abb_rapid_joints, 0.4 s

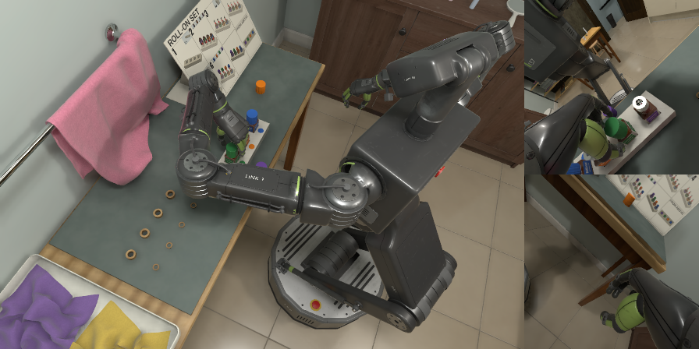R joints 31 92 -80 114 -119 9 -172, 317 -382 716, 0 0 -100, 87 49 0, 33, tips 15 23 124, 23 71 125, 6 71 125, -10 41 66, -21 39 60. L joints 87 36 -93 83 119 -105 -121, 416 186 889, 0 0 -100, 99 16 0, 34, tips 15 -13 124, 15 -81 126, 7 -44 74, -10 -41 66, -21 -39 58. Torso joints 371. Base. Camera -45 611 1836, 31 -39 -87, -71 -70 6
T_ROB_R: MoveAbsJ [31.4,91.7,-80.0,113.6,-118.9,8.8,-172.3], vmax, fine, tool0;
T_ROB_R: g_MoveTo 32.9;
T_ROB_R: Set_thumb [15.1,22.9,124.4];
T_ROB_R: Set_index [23.4,70.7,125.1];
T_ROB_R: Set_middle [6.3,70.8,125.0];
T_ROB_R: Set_ring [-9.7,40.6,65.7];
T_ROB_R: Set_little [-21.3,39.2,59.6];
T_ROB_L: MoveAbsJ [86.7,35.9,-93.2,82.9,119.3,-105.1,-121.1], vmax, fine, tool0;
T_ROB_L: g_MoveTo 34.3;
T_ROB_L: Set_thumb [15.1,-13.0,124.4];
T_ROB_L: Set_index [15.4,-80.9,125.7];
T_ROB_L: Set_middle [6.6,-43.9,73.8];
T_ROB_L: Set_ring [-9.6,-40.5,65.8];
T_ROB_L: Set_little [-21.3,-39.2,58.4];
Set_torso [370.8];
Set_base [0.0,0.0,0.0];

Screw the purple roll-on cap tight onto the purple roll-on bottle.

T_ROB_R: Set_thumb [15.2,22.7,124.4];
T_ROB_R: Set_index [23.6,70.4,125.0];
T_ROB_R: Set_middle [6.3,71.1,125.8];
T_ROB_R: Set_ring [-9.7,40.6,65.5];
T_ROB_R: Set_little [-21.1,38.6,59.3];
T_ROB_L: MoveAbsJ [88.7,36.3,-91.6,83.5,121.1,-107.6,-119.4], vmax, fine, tool0;
T_ROB_L: g_MoveTo 33.7;
T_ROB_L: Set_thumb [15.5,-13.2,124.4];
T_ROB_L: Set_index [15.4,-80.8,125.7];
T_ROB_L: Set_middle [6.6,-43.5,73.5];
T_ROB_L: Set_ring [-9.6,-40.5,66.0];
T_ROB_L: Set_little [-21.2,-39.3,58.9];
Set_base [-0.1,0.0,0.0];
